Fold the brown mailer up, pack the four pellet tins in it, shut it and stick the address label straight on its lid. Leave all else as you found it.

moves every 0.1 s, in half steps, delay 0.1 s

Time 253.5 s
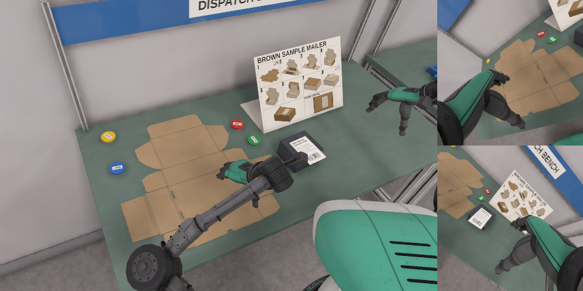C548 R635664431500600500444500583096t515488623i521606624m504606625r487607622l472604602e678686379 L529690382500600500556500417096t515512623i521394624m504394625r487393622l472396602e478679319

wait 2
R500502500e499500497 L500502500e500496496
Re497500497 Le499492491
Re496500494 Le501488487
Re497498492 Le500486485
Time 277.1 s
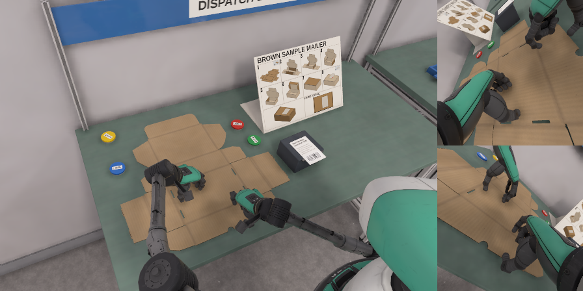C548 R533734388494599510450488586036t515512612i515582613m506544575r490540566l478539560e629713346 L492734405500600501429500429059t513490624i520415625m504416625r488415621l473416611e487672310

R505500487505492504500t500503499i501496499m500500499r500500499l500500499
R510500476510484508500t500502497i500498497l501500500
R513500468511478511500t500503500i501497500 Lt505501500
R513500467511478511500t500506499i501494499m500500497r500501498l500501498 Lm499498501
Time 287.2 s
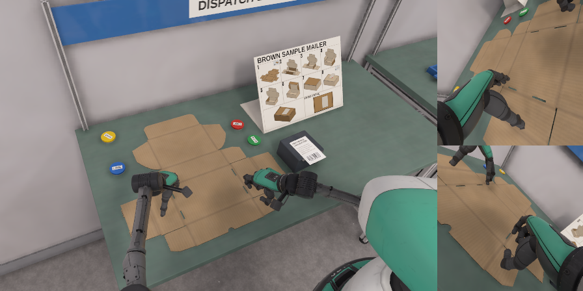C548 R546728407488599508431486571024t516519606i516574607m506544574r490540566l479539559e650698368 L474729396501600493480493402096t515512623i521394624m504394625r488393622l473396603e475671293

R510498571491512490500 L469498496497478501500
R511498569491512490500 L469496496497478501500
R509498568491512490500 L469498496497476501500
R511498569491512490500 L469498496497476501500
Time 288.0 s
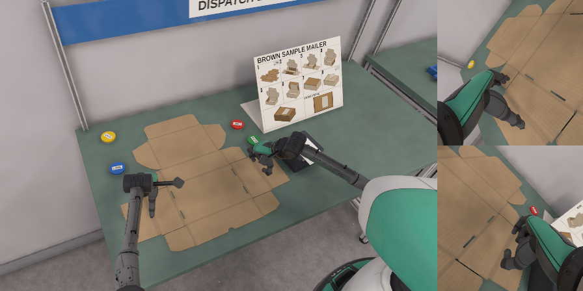C548 R551728435503600494443506582024t516519606i516574607m506544574r490540566l479539559e637692379 L461728394503599490513489401096t515512623i521394624m504394625r488393622l473396603e474668292

R501520561490510492500 L468508494497476501500
R497534555492510493500 L467518491496476500500
R495544550491510494500 L468526489496478499500
R497536535495506496500 L476524490498484499500
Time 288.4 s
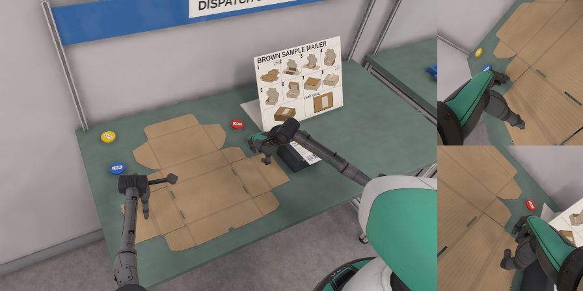C548 R551733447507599487450515585024t516519606i516574607m506544574r490540566l479539559e627689382 L455730393505599488530487405096t515512623i521394624m504394625r488393622l473396603e474668293

R498518516
hold
hold
Lm499499500
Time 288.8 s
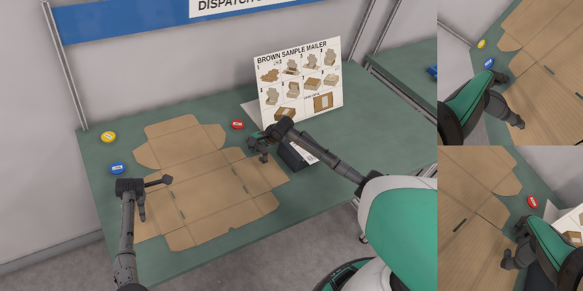C548 R551737450509598485452518586024t516519606i516574607m506544574r490540566l479539559e624688383 L452733392506599488535487407096t515512623i521394624m504394625r488393622l473396603e474669293

hold
hold
R501502498 L501500498
R501504496 L501502496
R501504496 L501502496m501500500
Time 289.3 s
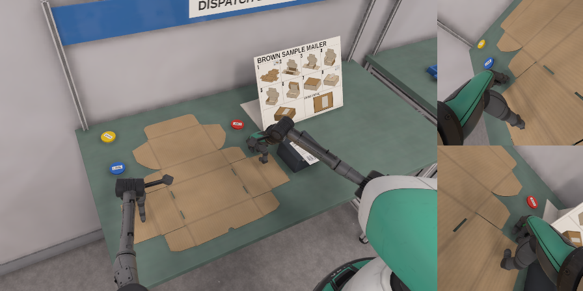C548 R551737450508599485452517586024t516519606i516574607m506544574r490540566l479539559e625689382 L453733392505599488535487407096t515512623i521394624m503393625r488393622l473396603e474669293

R503504497 L501504496
R503506497 L501504496
R501506496 L502502494m501502501
R504504491 L506502490
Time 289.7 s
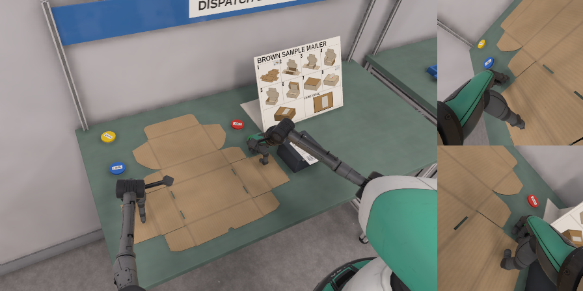C548 R552738449508599485452517586024t516519606i516574607m506544574r490540566l479539559e625689382 L453733391505599488535487407096t515512623i521394624m504392625r488393622l473396603e474669292

R506504485 L508502486m500503501
R509504482i500500501 L507504483m500503501
R509502482 L509502482
R511502483 L509502482m500504501
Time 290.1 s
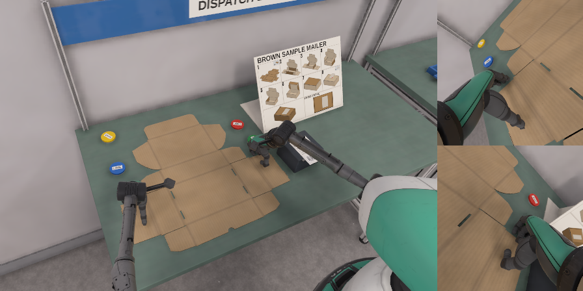C548 R553738447508599486452516586024t516519606i516575607m506544574r490540566l479539559e628691381 L454733389505599489535488407096t515512623i521394624m504392625r488393622l473396603e473669288

R509504482 L509502484
R510504480 L507502483
R510502480 L507502481
R509502482 L509502482
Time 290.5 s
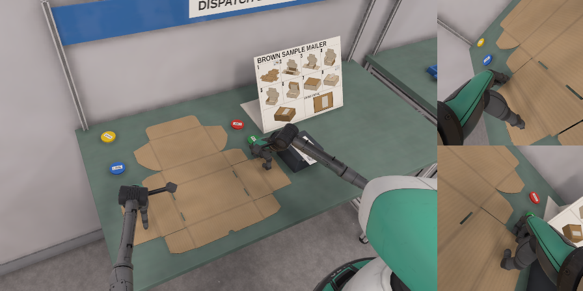C548 R554738443508599486452516586024t516519606i516575607m506544574r490540566l479539559e632692380 L456733385505599489535488407096t515512623i521394624m504394625r488393622l473396603e471670284

R509504482 L509502482
R509502482i500499501 L509502482
R510502480 L507502481
R510502480498500499500 L507502483
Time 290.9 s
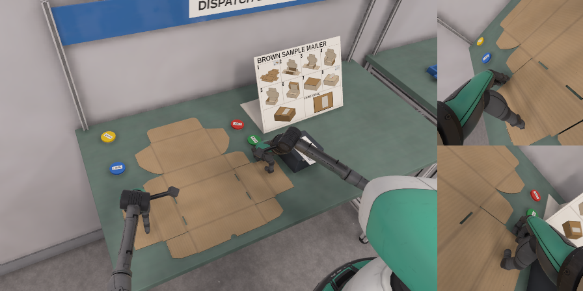C548 R556738440508599486452516586024t516519606i516575608m506544574r490540566l479539559e635693378 L457733382505599489535488407096t515512623i521394624m504394626r488393622l473396603e470669280

R509504482 L509502484m499503500
R509504482 L509502482
R509502482 L509502482
R509502482 L507502483
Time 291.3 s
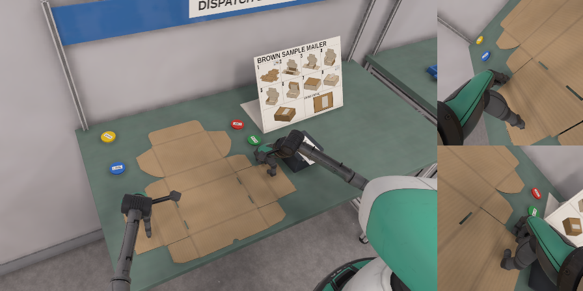C548 R558738436508599485452517586024t516519606i516574608m506544574r490540566l479539559e638694377 L459733379505599489535487407096t515512623i521394624m503395625r488393622l473396603e469669277

R509502482 L507502483m500501500
R509502482i500500499 L509502484
R509502482 L509502482
R510502480 L509502484m501501501
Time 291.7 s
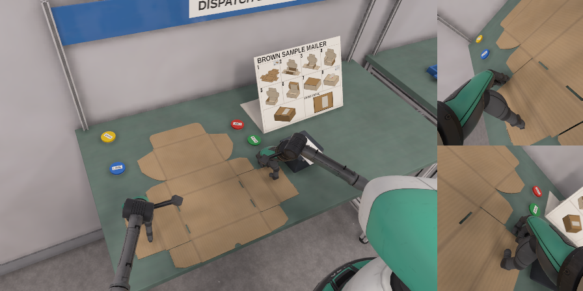C548 R560738433508599485452517586024t516519606i516574608m506544574r490540566l479539559e641695376 L461733375505599489535487407096t515512623i521394624m503394625r488393622l473396603e469669274

R509502482 L509502484m501501501
R509500482 L509502484i500501500m501501501
R509500484i500500501 L509502484
hold
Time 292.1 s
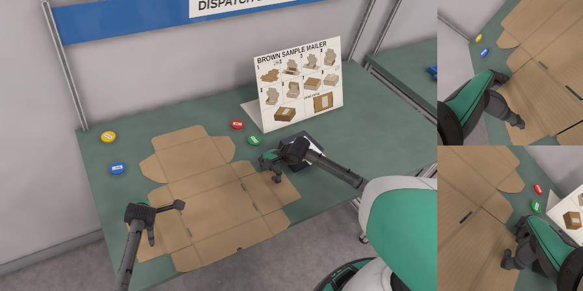C548 R562738429508599485452517586024t516519606i516574607m506544574r490540566l479539559e644695374 L462733372505599489535488407096t515512623i521394624m504393625r488393622l473396603e468669270

R501502496 L502502494
Lm500503501
hold
hold
R502502494 L501502496
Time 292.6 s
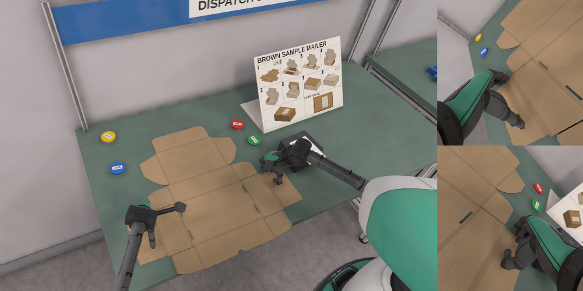C548 R562738428508599485452517586024t516519606i516575608m506544574r490540566l479539559e645695374 L463733371505599489535487407096t515512623i521395624m504393625r488393622l473396603e468669270

R504502491 L504502491
R504502489 L506502490m500504500
R506502491 L506502490
hold
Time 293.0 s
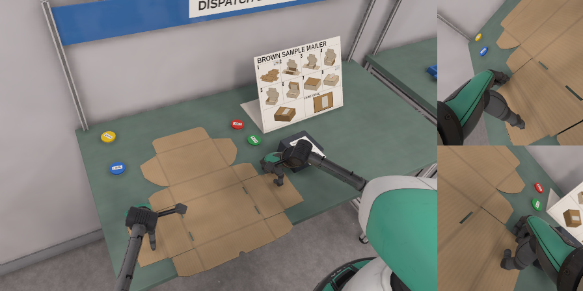C548 R563738427508599485452517586024t516519606i516575608m506544574r490540566l479539559e646695373 L464733369505599488535487407096t515512623i521395624m504394625r488393622l473396603e468669268

R501502498
Lm500502501
Ri499500501
R501500498 L500498500t500499500m500502501r500501500l499500500
R499490497502498501500 L501490503500504500500
R496480499505496504500 L502482505504508501500t500498501i500501501m500503501r500502500
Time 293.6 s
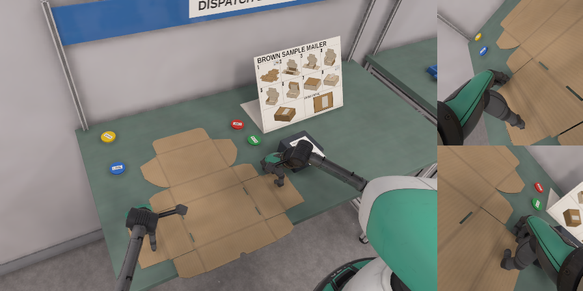C548 R563738426508599485452517586024t516519606i516575608m506544574r490540566l479539559e646695373 L464733369505599488534487407096t515512623i521395624m504395626r488393622l472397603e468668268

R496472500509496506500i500499499 L503474508506510502500m500501500
R498474495509494506500i500500499 L508476507505512504500t500498501i500503501m500501499r500503500l500501500
R494482472510492508500 L519486512504522501500m500500499r500502500l501500500
R489492446511490511500 L530496516503530499500t500497501i500503501m500501500r500502500l500501500
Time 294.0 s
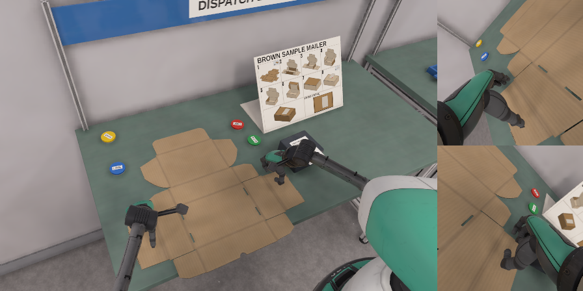C548 R562733425505599491448510585024t516519606i516574608m506544574r490540566l479539559e650695372 L465728371502600491527491404096t515510624i521397625m504398626r488396622l472400604e467667268

R488500433511488511500 L537500519503534499500t500494501i500503501r500502500
R489500431511486511500 L537500519503534499500t500497500i500503500m500503500r500503500l499501501
R486498432511486511500 L536500519503534499500t500497501i500502501m500501500
R486498432513486512500 L536498519503536499500t500490502i500506501m500503500r500503500l500502501
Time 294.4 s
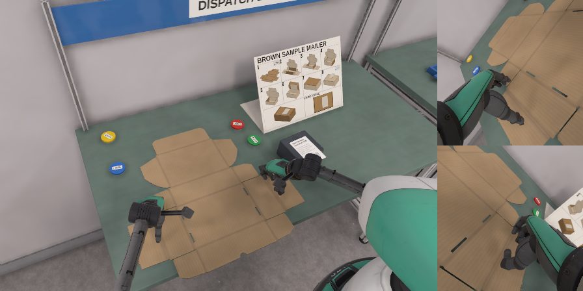C548 R559733412498600500440499580024t516519606i516575608m506544574r490540566l479539559e656697366 L472729375501600492503492400090t515505625i521401626m504399626r488399622l472400604e468668271

R487498435513486512500 L536500519504536500500t500499500i500501500m500499500l500499500
R488500433511488511500 L537500519504534500500t500493501i500503500m500502500r500503500l500502501
R486500432511488511500 L536500517503534499500t500505499i500498499m500502500l500498499
R486498432510486513500 L536498519503534499500t500500499i500502499m500504500r500504500l500501500
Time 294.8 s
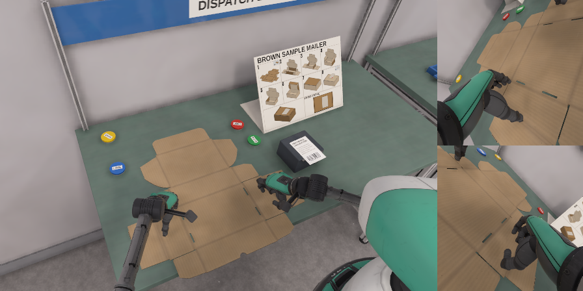C548 R556732399490599508434487574024t516519606i516575608m506544574r490540566l479539559e661698360 L480729378500600494478494403083t515500626i521404626m504400626r488402622l472401605e469670275

R488498433510486513500 L536498519503534499500m500504500l500501501
R490498434511486511500 L536500519503534499500t500500499i500503500m500504500r500504500l500503502
R488498433511486511500 L536500519503536499500t500498499i500502500m500504500l501505502
R488498433511488511500 L536500519503536499500t500494501i500505501m500502500r500503500l501505502e510502534
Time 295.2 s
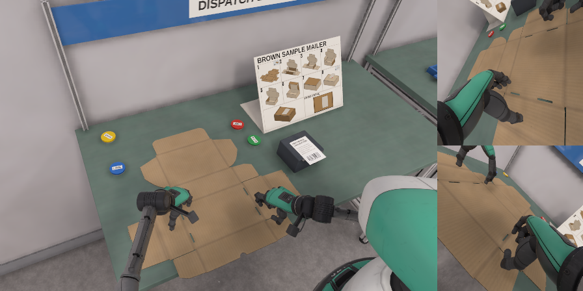C548 R553732385480597514428476565024t516519606i516575608m506544574r490540566l479539559e665699354 L487728382499600496454496411081t515501625i521406625m504405626r488406622l472402606e471672282

R489500431513488512500 L536500519503534499500t500498500i500502500m500502500l500501500
R489500431513486512500e515504469 L536500519503534499500t500498500r500503500l500501500
R488500433511486511500 L536500517503534499500t500490500i500503500m500503500
R490502440511488511500 L535502516503532499500t500500499i500501500
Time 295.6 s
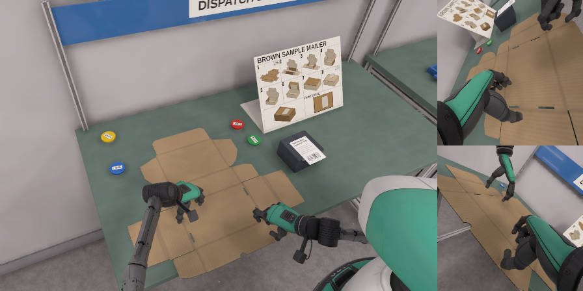C548 R550731371471594521425465556024t516519606i516575608m506544574r490540566l479539559e668700347 L495729386499600498433498426074t515497625i521409626m504407626r488409622l473410609e474672289

R490512460508490512500 L523506512503522499500t500495500i500503500
R493524480504490510500 L514508508500514500500t501485499i500510500m500506499
R495530491505490509500 L507512503500508500500t500502500i500500499m500501500
R496528494505492509500 L507512503500508500500i500498500
